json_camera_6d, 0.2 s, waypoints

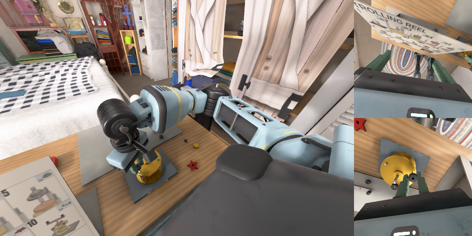R -132 161 394, 0 77 64, -35 60 -72, 22. L -426 148 79, 0 78 63, 75 -42 52, 110. Base. Head -42 39. Camera 503, 0 -78 -63
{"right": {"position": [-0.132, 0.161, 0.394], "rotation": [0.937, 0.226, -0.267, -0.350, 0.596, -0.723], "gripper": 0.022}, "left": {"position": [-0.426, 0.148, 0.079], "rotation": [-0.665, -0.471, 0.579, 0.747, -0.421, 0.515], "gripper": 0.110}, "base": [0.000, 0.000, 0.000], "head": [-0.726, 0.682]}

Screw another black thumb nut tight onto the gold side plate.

{"right": {"position": [-0.132, 0.165, 0.398], "rotation": [0.935, 0.229, -0.269, -0.353, 0.596, -0.721], "gripper": 0.012}, "left": {"position": [-0.426, 0.148, 0.079], "rotation": [-0.665, -0.471, 0.579, 0.747, -0.421, 0.515], "gripper": 0.110}, "base": [0.000, 0.000, 0.000], "head": [-0.727, 0.682]}
